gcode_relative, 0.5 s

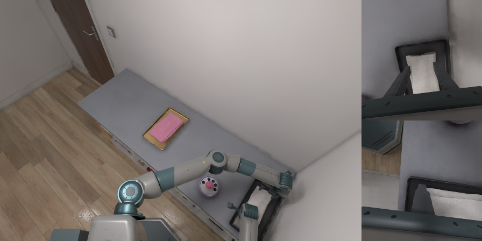R 612 186 36, 1 0 -100, 63 78 0, 0. L 801 326 81, 3 4 -100, 77 -64 0, 66. Base. Camera 302 42 1283, -1 56 -83, 100 0 -1

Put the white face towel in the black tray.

T1 G91 G1 X1.1 Y-2.1 Z5.3 A-2.0 B-1.0 C11.8 S15.0
